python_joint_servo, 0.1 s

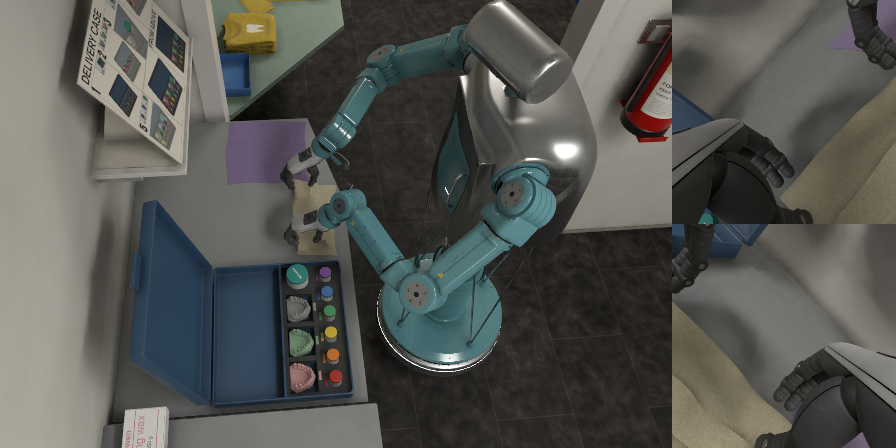R joints 52 29 -69 99 22 -73 60, 510 -100 40, 0 0 -100, 99 10 0, 36, tips 15 21 125, 21 72 126, 4 73 125. L joints 44 23 -60 99 15 -79 56, 503 84 40, 0 0 -100, -100 7 0, 36, tips 15 -21 125, 21 -72 126, 4 -72 125. Torso joints 379. Base. Camera 523 939 1454, -6 -54 -84, -100 6 4
right.servo_j([0.901, 0.500, -1.207, 1.728, 0.381, -1.280, 1.052])
right.gripper.move(0.036)
right.move_thumb(0.015, 0.021, 0.125)
right.move_index(0.021, 0.072, 0.126)
right.move_middle(0.004, 0.073, 0.125)
left.servo_j([0.770, 0.401, -1.047, 1.733, 0.268, -1.375, 0.977])
left.gripper.move(0.036)
left.move_thumb(0.015, -0.021, 0.125)
left.move_index(0.021, -0.072, 0.126)
left.move_middle(0.004, -0.072, 0.125)
torso.move(0.379)
base.move(0.000, 0.000, 0.000)

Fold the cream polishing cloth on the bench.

right.servo_j([0.885, 0.493, -1.213, 1.703, 0.361, -1.252, 1.055])
right.gripper.move(0.037)
right.move_thumb(0.015, 0.021, 0.124)
right.move_index(0.022, 0.072, 0.126)
left.servo_j([0.760, 0.395, -1.061, 1.707, 0.249, -1.351, 0.993])
left.gripper.move(0.035)
left.move_index(0.021, -0.072, 0.125)
left.move_middle(0.004, -0.071, 0.125)
